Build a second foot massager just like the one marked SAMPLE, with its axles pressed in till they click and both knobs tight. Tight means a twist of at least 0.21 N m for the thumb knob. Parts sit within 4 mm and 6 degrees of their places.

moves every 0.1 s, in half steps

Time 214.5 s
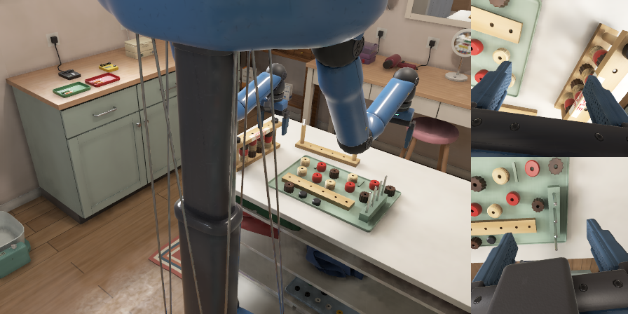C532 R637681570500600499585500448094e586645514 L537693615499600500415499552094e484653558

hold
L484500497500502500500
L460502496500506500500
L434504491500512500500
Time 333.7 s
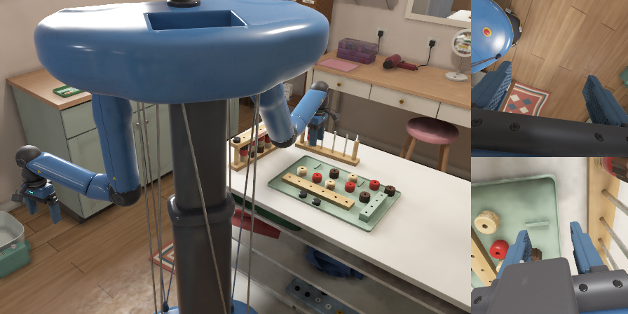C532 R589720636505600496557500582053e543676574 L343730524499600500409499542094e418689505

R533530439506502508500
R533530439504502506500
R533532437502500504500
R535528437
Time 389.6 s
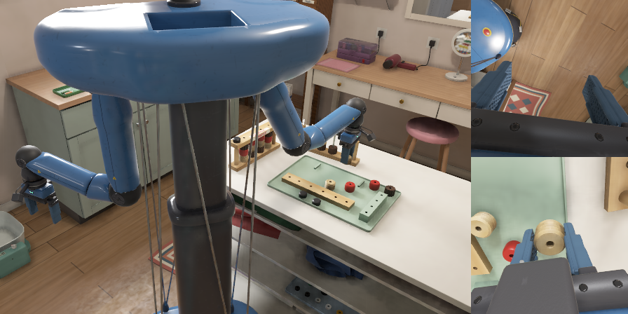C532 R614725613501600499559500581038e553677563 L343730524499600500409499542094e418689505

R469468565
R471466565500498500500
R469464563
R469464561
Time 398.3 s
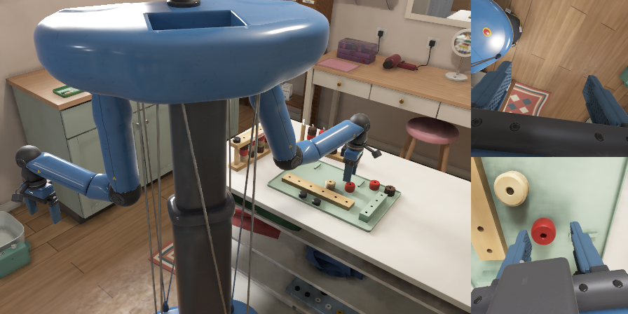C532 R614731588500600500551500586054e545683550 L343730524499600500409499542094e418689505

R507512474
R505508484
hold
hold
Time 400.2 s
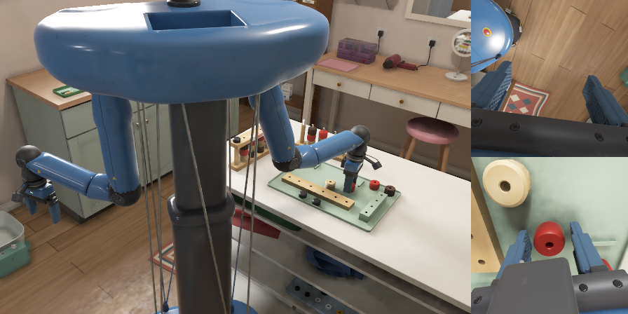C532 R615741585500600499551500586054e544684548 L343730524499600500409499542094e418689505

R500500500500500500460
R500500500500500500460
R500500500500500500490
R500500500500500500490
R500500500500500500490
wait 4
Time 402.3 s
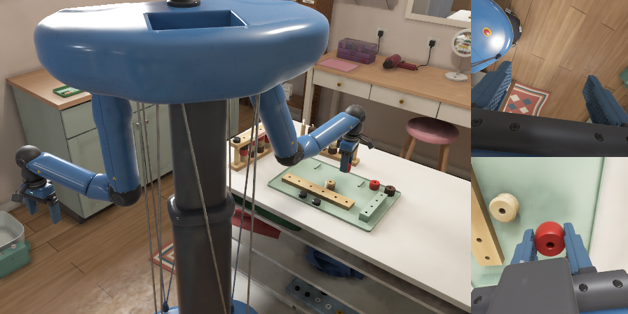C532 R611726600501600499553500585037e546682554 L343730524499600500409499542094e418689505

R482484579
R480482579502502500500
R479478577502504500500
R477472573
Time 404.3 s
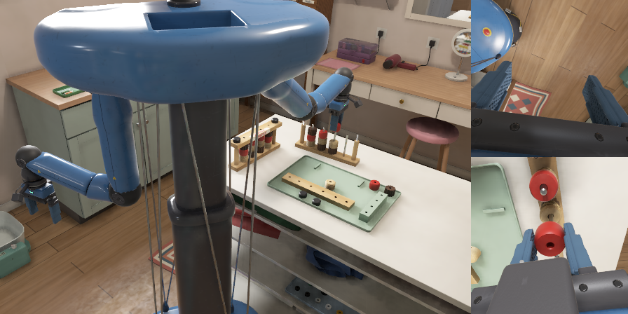C532 R610710652501600499557500582037e560656589 L343730524499600500409499542094e418689505

hold
hold
hold
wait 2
R498502500
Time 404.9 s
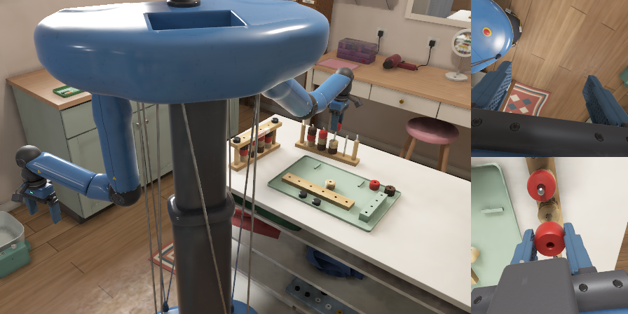C532 R611710652501600499557500582037e561655590 L343730524499600500409499542094e418689505

R498504500
R498504500
R500506500
R500508500
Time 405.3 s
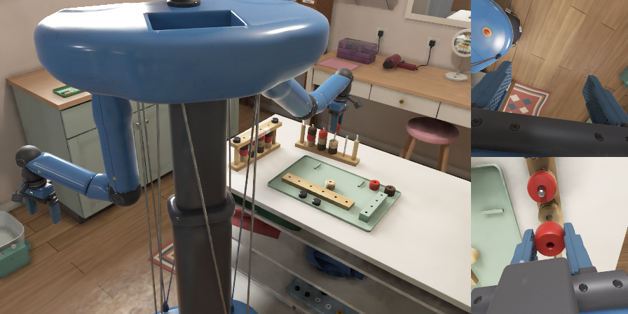C532 R610711652501600499557500582037e561655590 L343730524499600500409499542094e418689505

R500508500
R500508500
R500510500
R500508500
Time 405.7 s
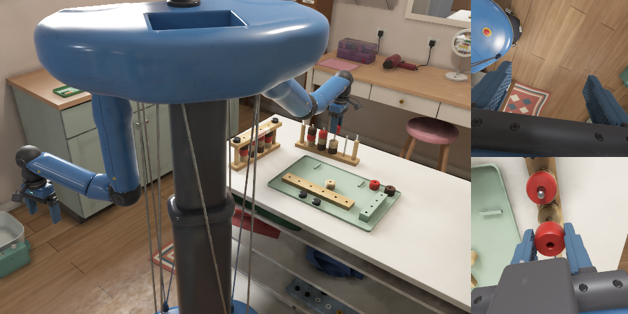C532 R610713652501600499557500582037e561656590 L343730524499600500409499542094e418689505

R498506500
hold
hold
hold
hold
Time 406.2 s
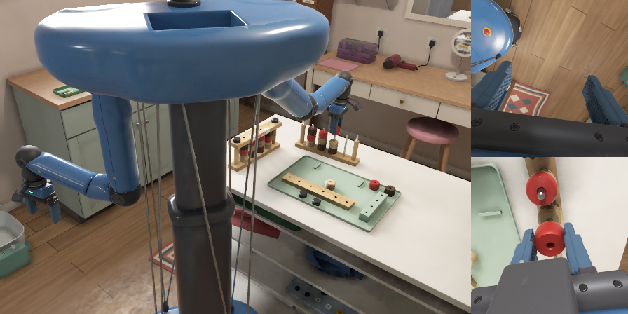C532 R610714652501600499557500582037e561656590 L343730524499600500409499542094e418689505

R500504500
R500510500
R502520498
R502526498
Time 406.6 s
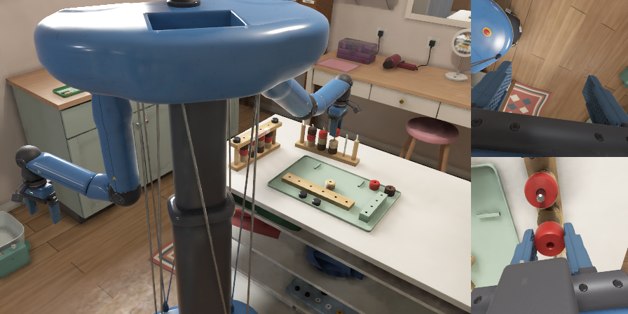C532 R610717652501600499557500582037e561656590 L343730524499600500409499542094e418689505

R502530500
R502528500
R500522500
R500514500
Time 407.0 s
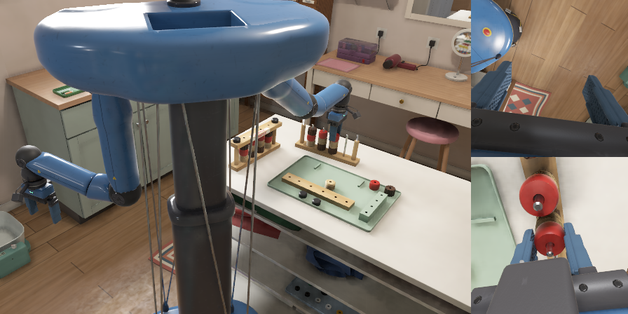C532 R611723652501600499557500582037e561655590 L343730524499600500409499542094e418689505

R500506500
hold
hold
R500504500500500500516
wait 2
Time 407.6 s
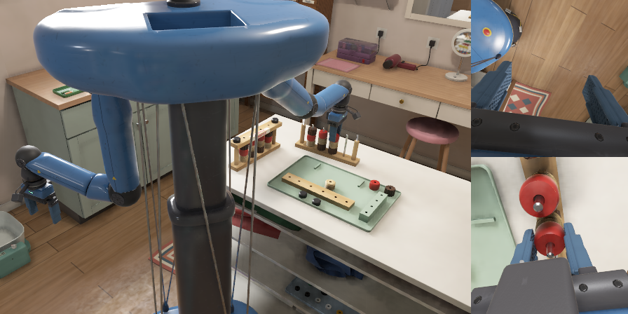C532 R611723652501600500557500582037e561655590 L342730524499600500409499542094e418689505

hold
hold
hold
hold
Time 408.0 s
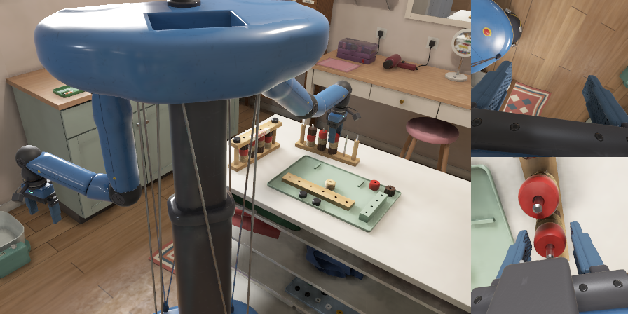C532 R611724652501600499557500582053e561655590 L343730524499600500409499542094e418689505

hold
hold
R500492500
R502482500
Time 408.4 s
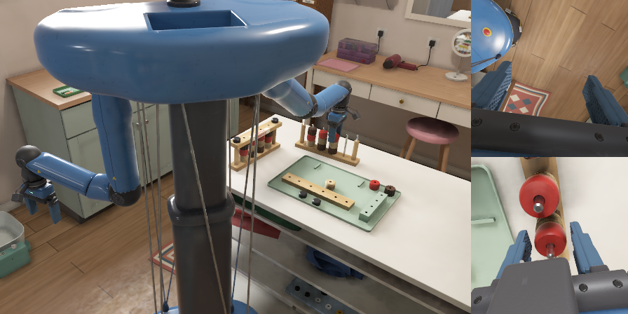C532 R611723652501600500557500582053e561655590 L343730524499600500409499542094e418689505

R502470500
R498462498
R496460496
R494464494
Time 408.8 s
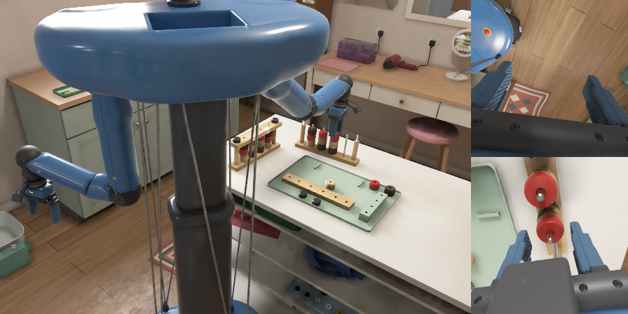C532 R611715652501600500557500582053e561656589 L343730524499600500409499542094e418689505

R489474483
R481484473
R476494461498502500500
R474500453500504500500
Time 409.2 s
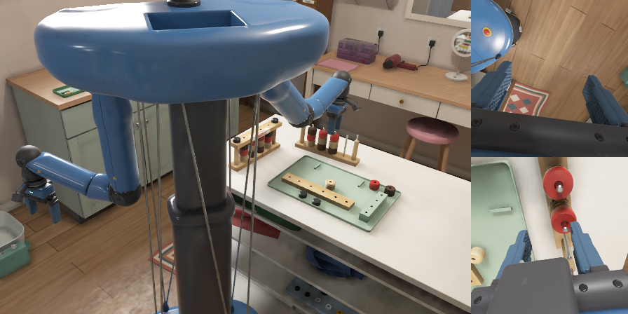C532 R607711646501600499558500582053e557663585 L343730524499600500409499542094e418689505

R474506449500508502500
R476510449498514502500
R482514451498520500500
R488518453500524500500
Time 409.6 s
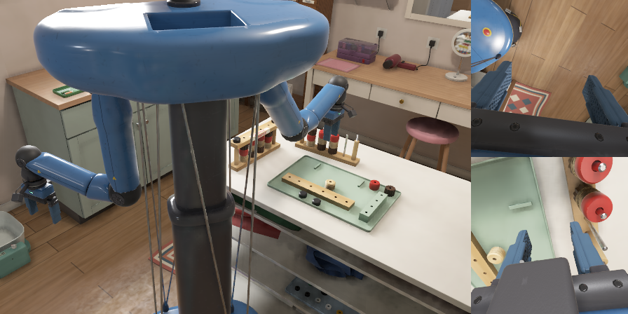C532 R602713635501600499566500575053e551671576 L343730524499600500409499542094e418689505

R490520452500528502500
R492520448500532500500
R494524446500534500500
R494526446500534500500
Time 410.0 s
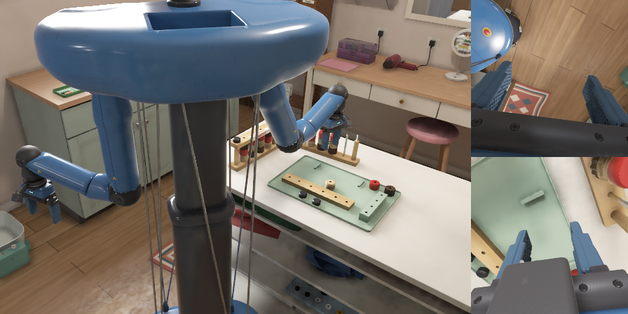C532 R600718624501600500582500558053e547678567 L343730524499600500409499542094e418689505

R496524448500536500500
R498520452498536500500
R498518450498534500500
R494520450500534500500
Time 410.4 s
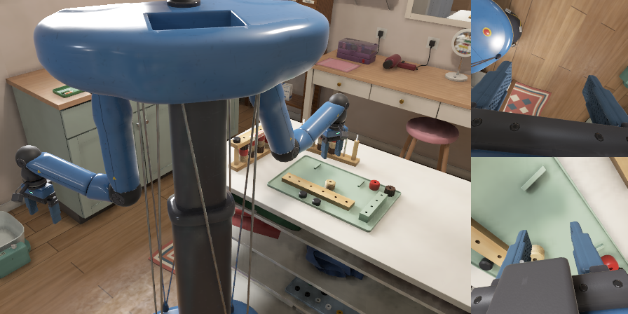C532 R599723612501600499594500533053e543682559 L343730524499600500409499542094e418689505

R494522448500534500500
R494524448500534502500
R494522448500536502500
R494518448500534500500
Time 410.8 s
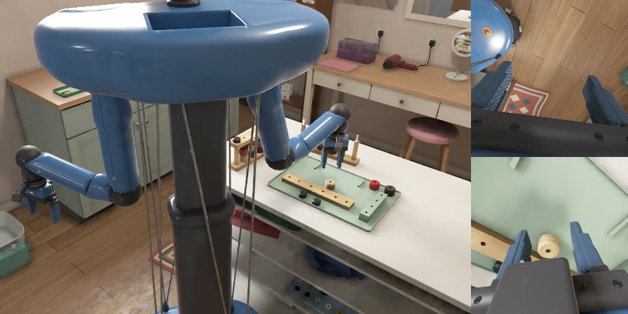C532 R597728601500600499600501507053e538685551 L343730524499600500409499542094e418689505

R496518450500530498500
R496518456498528500500
R496516466498524500500
R495512474500518500500
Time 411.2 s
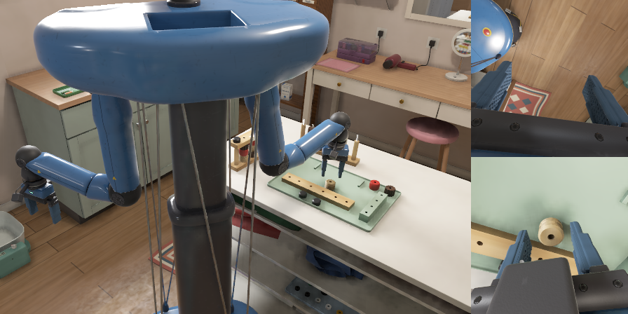C532 R596732591500600499599500485053e533687545 L343730524499600500409499542094e418689505

R497508482500512500500
R498504490500508500500
R500502496
hold
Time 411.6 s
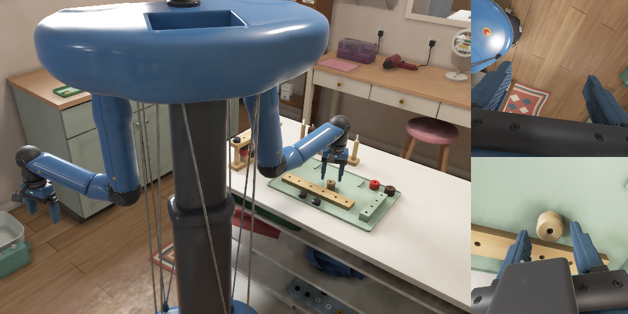C532 R596733588500600499598500479053e531687544 L343730524499600500409499542094e418689505

R500500500
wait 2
R500504500
R500510498
R500516498
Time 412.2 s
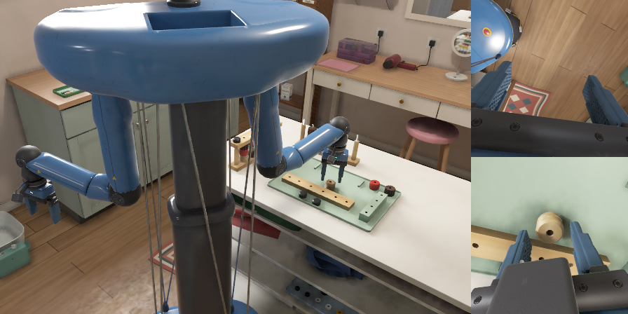C532 R596735588500600499598500479053e531687544 L343730524499600500409499542094e418689505

R500522498
R500524500
R500524500
R500518500
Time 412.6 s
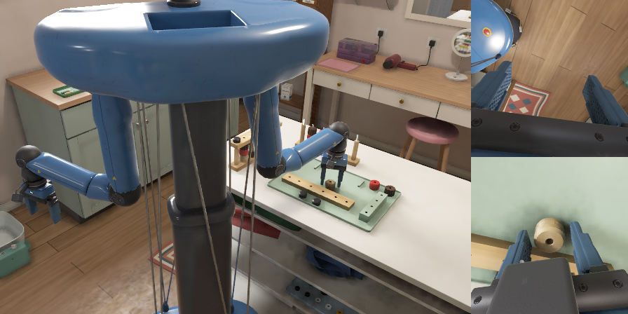C532 R596740588500600499598500479053e530687543 L343730524499600500409499542094e418689505

R500512500
hold
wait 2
R500500500500500500460
R500500500500500500460
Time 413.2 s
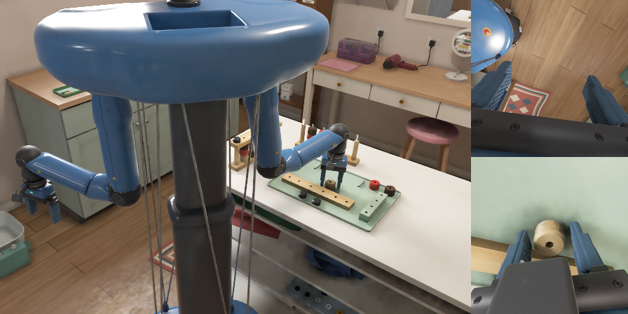C532 R596741588500600499598500479053e530687543 L343730524499600500409499542094e418689505

R500500500500500500460
hold
R500500500500500500460
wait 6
R498494500
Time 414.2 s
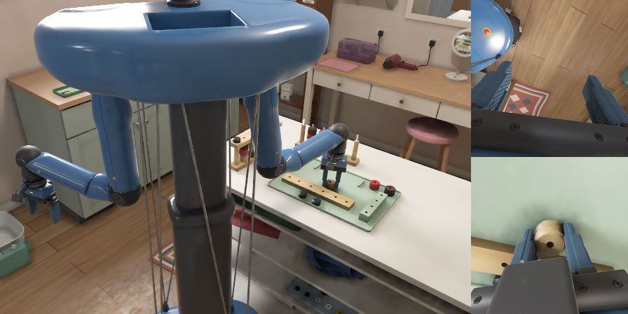C532 R596741588500600499598500479038e530687543 L343730524499600500409499542094e418689505

R498486500
R500472498
R502462498
R500460500
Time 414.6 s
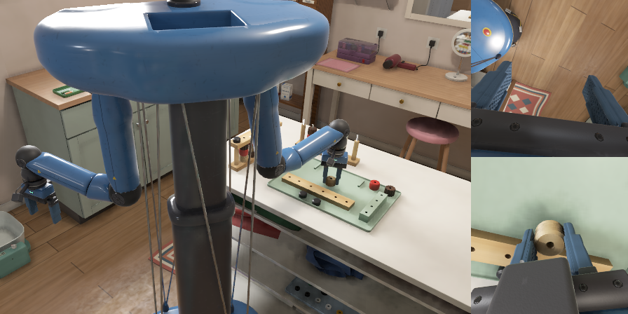C532 R596735588500600499598500479038e531687543 L343730524499600500409499542094e418689505

R500462504500496500500
R502470510500492500500
R505480516500488502500
R507488520500482502500
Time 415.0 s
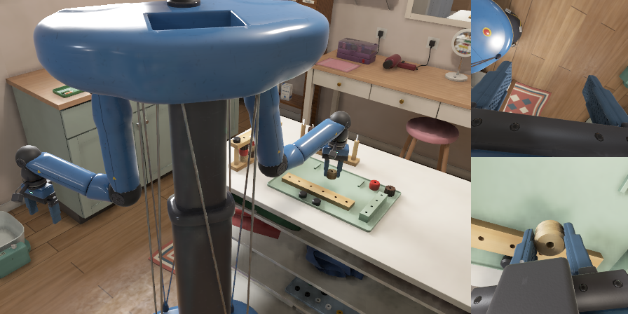C532 R596729590500600499599500484038e533687545 L343730524499600500409499542094e418689505

R509490526500476500500
R512490535500472498500
R514490539500468500500
R514488541500466500500
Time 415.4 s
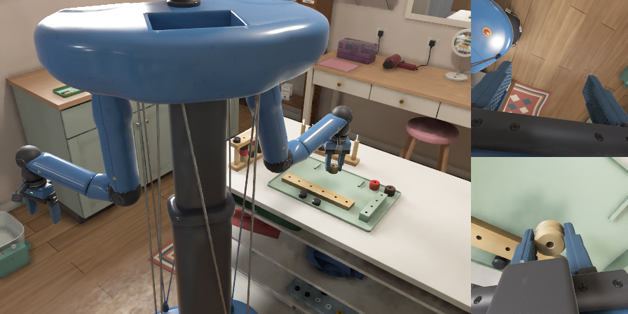C532 R599727597500600499600500506038e537685550 L343730524499600500409499542094e418689505

R514488541500466500500
R516486543500466500500
R516482545500464500500
R516478545500464500500
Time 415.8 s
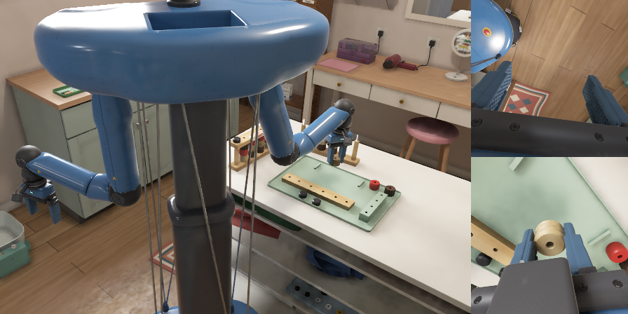C532 R602724607500600499595501532038e543682557 L343730524499600500409499542094e418689505

R518476545502466500500
R518474545502466500500
R516470547500466498500
R518466547500466498500
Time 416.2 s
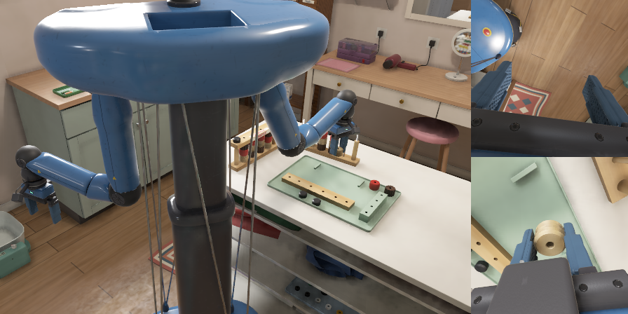C532 R606718617501600499583500556038e550677565 L343730524499600500409499542094e418689505

R520466549500466500500
R518468545500468500500
R514472541502472500500
R512478535502476500500
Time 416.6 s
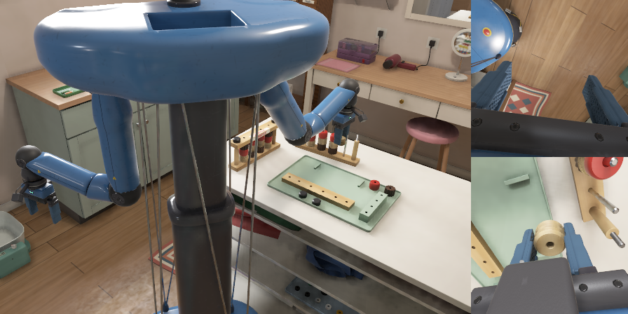C532 R610711627501600499567500575038e555671573 L343730524499600500409499542094e418689505

R513482529500480500500
R513486525500486500500
R515492525500492500500
R519496529
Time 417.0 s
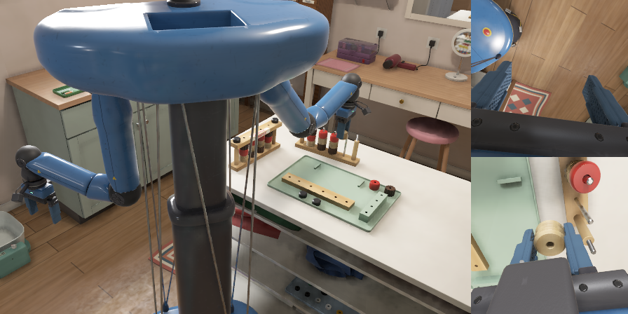C532 R614708633500600499558500582038e559666578 L343730524499600500409499542094e418689505

R523498531
R525502533
R525504533
R521502529
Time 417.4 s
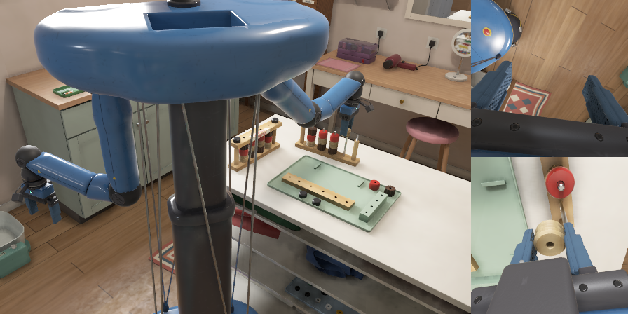C532 R619709641500600499557501582038e564658584 L343730524499600500409499542094e418689505

R515500523
R509500516
R507500512
hold
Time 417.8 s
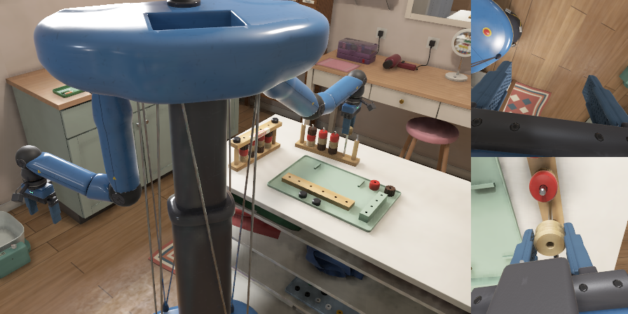C532 R621709645501600499557500582038e567653587 L343730524499600500409499542094e418689505

hold
hold
hold
R500500498
R500502498
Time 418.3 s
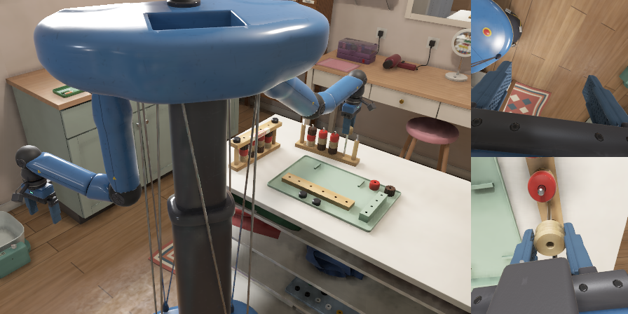C532 R622709645501600499558500582038e567653587 L343730524499600500409499542094e418689505

R500506498
R500508498
R502508498
R502508498
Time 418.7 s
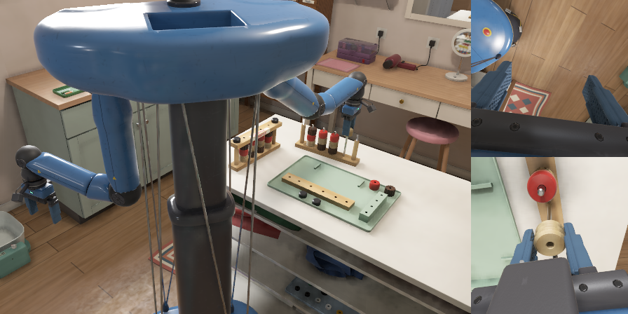C532 R622711644501600499558500582038e567654587 L343730524499600500409499542094e418689505

R500508498
R500510498
R500510500
R500506500
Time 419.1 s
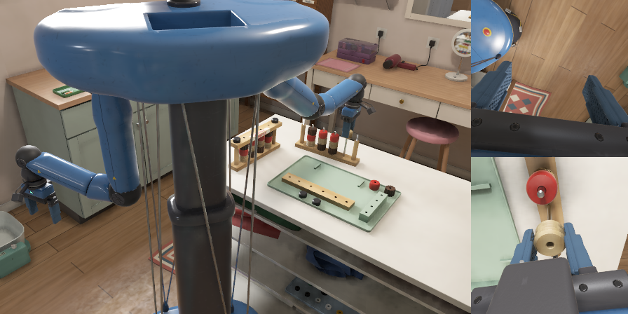C532 R622713644501600499558500582038e567654587 L343730524499600500409499542094e418689505

R500502500
hold
hold
R500504498
R500510498
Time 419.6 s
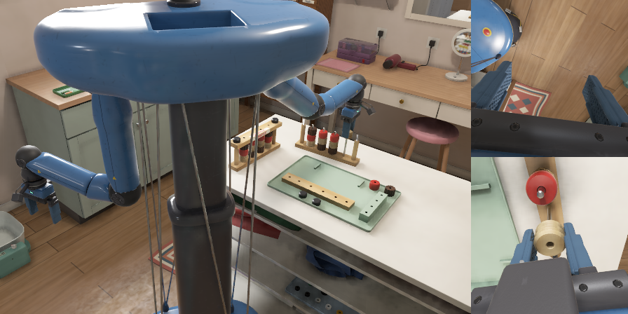C532 R622714644501600499557500582038e567654587 L343730524499600500409499542094e418689505

R498520498
R498528498
R498534500
R498536502
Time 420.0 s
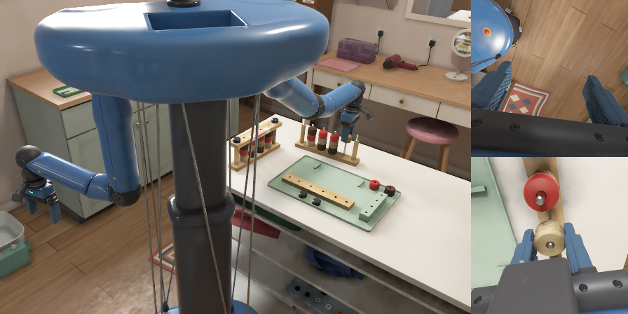C532 R622720644501600499558500582038e567654587 L343730524499600500409499542094e418689505

R498534500
R498534500
R498532500
R498528500
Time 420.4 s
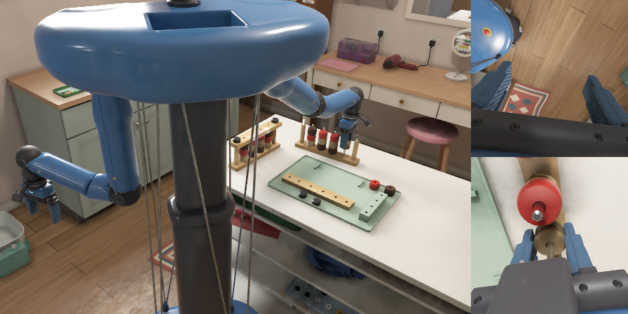C532 R622728644501600499558500582038e567652588 L343730524499600500409499542094e418689505

R500520498
R500510498
hold
R500500500
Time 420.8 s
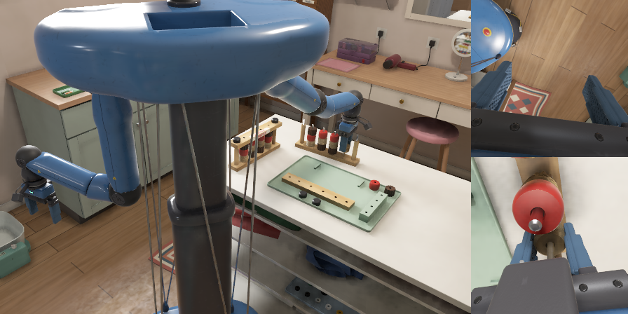C532 R622731644501600499558500582038e568650588 L343730524499600500409499542094e418689505

hold
hold
R500500500500500500516
hold
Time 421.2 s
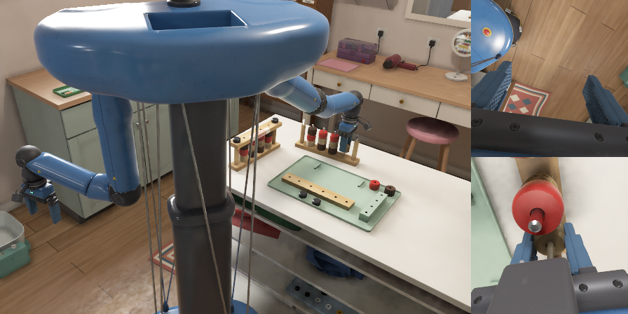C532 R622731644501600499558500582040e568650589 L343730524499600500409499542094e418689505

hold
hold
R500498500
hold
hold
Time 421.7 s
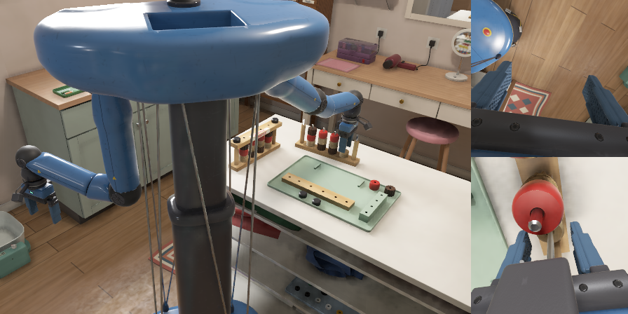C532 R622731644501600499558500582054e568650589 L343730524499600500409499542094e418689505

R500492498
R500482498
R500468500
R498456502
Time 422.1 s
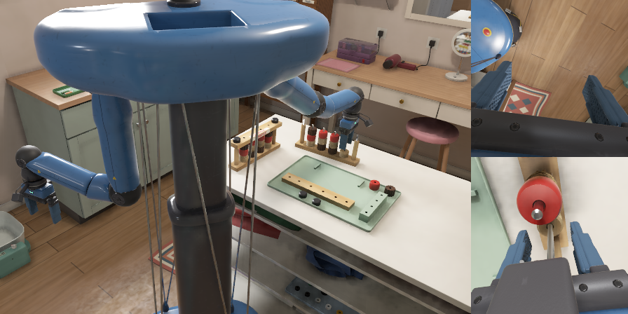C532 R622725644501600499558500582054e567652588 L343730524499600500409499542094e418689505

R500444502
R500440500
R498446496
R492460492
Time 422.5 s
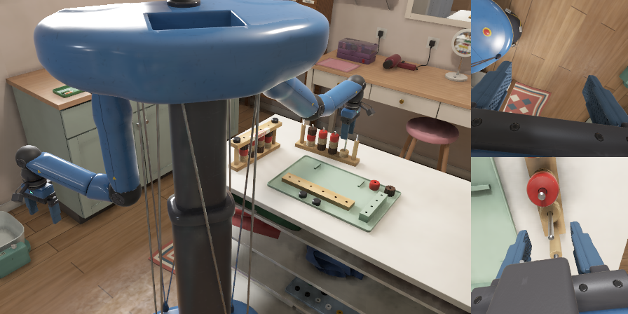C532 R621713644501600499558500582054e566654586 L343730524499600500409499542094e418689505

R487476483
R481490471
R478500457
R478504449
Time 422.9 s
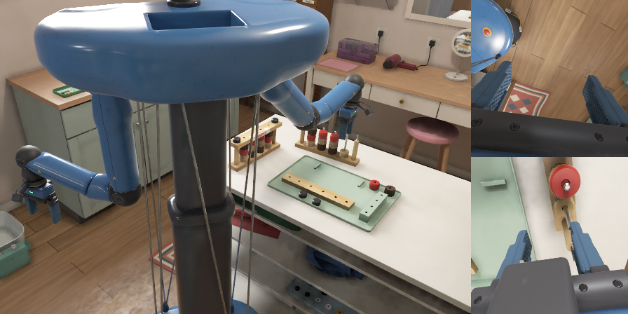C532 R617712637501600499558500582054e562662581 L343730524499600500409499542094e418689505

R484510443
R497516442
R512522444500502500500
R526524445500504500500
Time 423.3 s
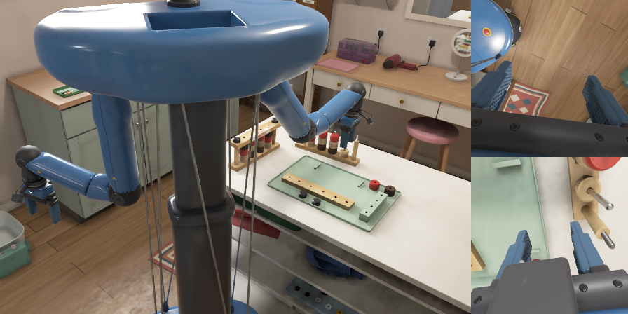C532 R617715624501600500558500581054e559670572 L343730524499600500409499542094e418689505

R535528441
R539532438500502500500
R543534434498504500500
R545534432498504500500
